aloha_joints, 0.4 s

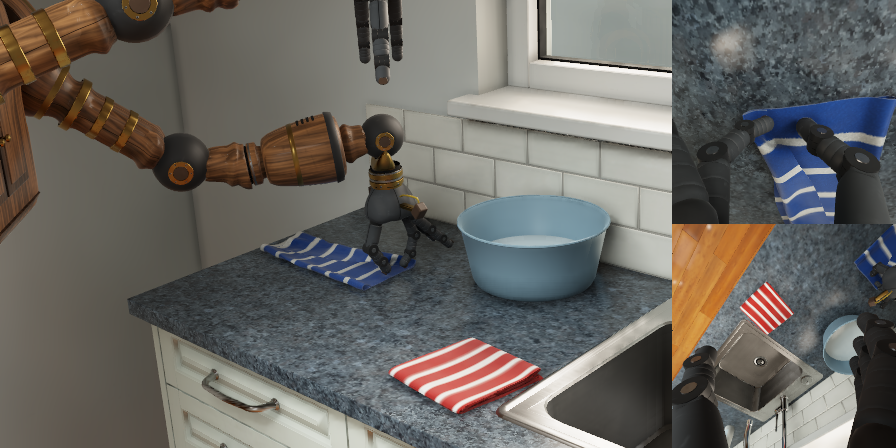R joints 101 -23 15 4 -115 -66, 685 30 446, 0 0 -100, 0 100 0, 126, tips 0 -75 145, 23 74 147, 0 74 147, -23 74 147. L joints 45 11 52 7 -94 26, 688 359 20, 4 2 -100, -84 -54 -5, 21, tips 0 21 145, 23 -102 129, 0 -17 147, -23 -102 129. Torso joints 870. Camera 682 -1374 718, -5 94 -34, 100 3 -8
[0.778, 0.200, 0.900, 0.129, -1.642, 0.448, 0.16, 0.000, 0.021, 0.145, 0.023, -0.102, 0.129, 0.000, -0.017, 0.147, -0.023, -0.102, 0.129, 1.757, -0.394, 0.260, 0.078, -2.002, -1.151, 1.00, 0.000, -0.075, 0.145, 0.023, 0.074, 0.147, 0.000, 0.074, 0.147, -0.023, 0.074, 0.147, 0.870]

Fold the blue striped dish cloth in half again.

[0.726, 0.252, 1.111, 0.191, -1.807, 0.493, 0.16, 0.000, 0.020, 0.145, 0.023, -0.103, 0.129, 0.000, -0.018, 0.147, -0.023, -0.103, 0.129, 1.743, -0.396, 0.289, 0.073, -2.018, -1.149, 1.00, 0.000, -0.075, 0.145, 0.023, 0.074, 0.147, 0.000, 0.074, 0.147, -0.023, 0.074, 0.147, 0.870]
